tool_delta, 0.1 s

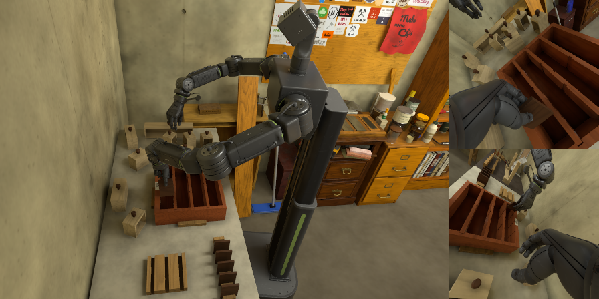R -157 837 1246, 0 100 0, -38 -1 -92, 30, tips 13 18 105, 20 61 105, 5 61 105, -8 34 55, -18 33 50. L -166 920 936, 13 93 -35, 13 -37 -92, 4, tips 12 -30 104, 20 -46 105, 5 -47 106, -8 -36 47, -18 -35 43. Base. Camera 1068, 5 61 79, 100 -9 0

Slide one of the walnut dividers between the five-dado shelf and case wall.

R500500500500500500501t500499500m501500500r500500499l500500500 L501498502501498499496t500491497i499505498m500504498r500500500l500500500 B500500500
